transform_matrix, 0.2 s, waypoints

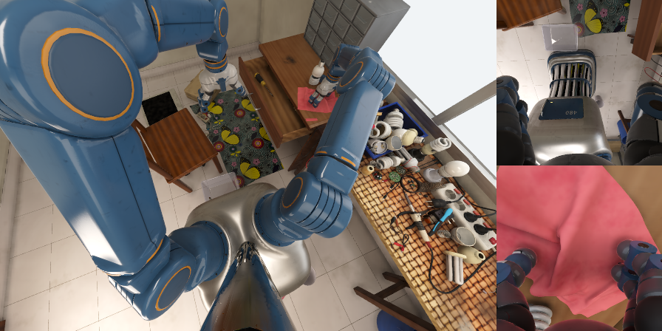R 477 -588 157, 0 2 -100, -26 97 2, 80, tips 0 -55 115, 15 47 118, -15 47 118. L 438 -88 387, 0 0 -100, 0 -100 0, 115, tips 0 72 116, 15 -71 117, -15 -71 117. Camera 32 -20 813, 34 -13 -93, -36 -93 0
right matrix: -0.966 -0.259 -0.005 0.477 -0.259 0.965 0.024 -0.588 -0.002 0.025 -1.000 0.157; gripper: 0.080; thumb: 0.000 -0.055 0.115; index: 0.015 0.047 0.118; middle: -0.015 0.047 0.118
left matrix: 1.000 -0.001 0.000 0.438 -0.001 -1.000 0.000 -0.088 0.000 0.000 -1.000 0.387; gripper: 0.115; thumb: 0.000 0.072 0.116; index: 0.015 -0.071 0.117; middle: -0.015 -0.071 0.117

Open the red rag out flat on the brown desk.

right matrix: -0.964 -0.267 -0.022 0.475 -0.267 0.963 0.044 -0.583 0.010 0.048 -0.999 0.151; gripper: 0.094; thumb: 0.000 -0.058 0.116; index: 0.015 0.059 0.117; middle: -0.015 0.058 0.117
left matrix: 1.000 -0.001 0.000 0.439 -0.001 -1.000 0.000 -0.088 0.000 0.000 -1.000 0.387
